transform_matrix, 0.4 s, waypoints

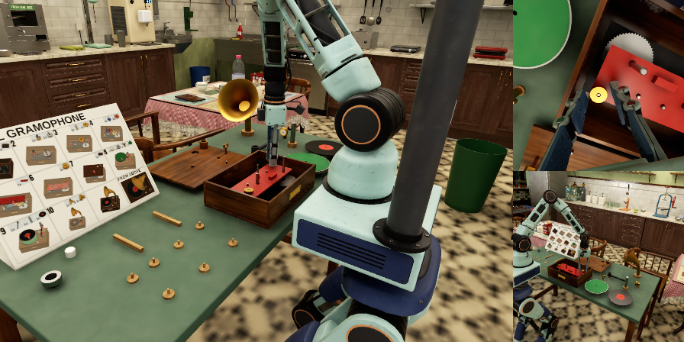R 382 -267 91, 0 0 -100, -63 78 0, 39. Base. Camera -115 661 530, 46 -78 -42, -85 -52 3
matrix: -0.778 -0.628 -0.003 0.382 -0.628 0.778 -0.001 -0.267 0.003 0.001 -1.000 0.091; gripper: 0.039
base: 0.000 0.000 0.000

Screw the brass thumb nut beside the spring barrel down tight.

matrix: -0.385 -0.923 -0.002 0.382 -0.923 0.385 -0.002 -0.266 0.003 0.001 -1.000 0.091
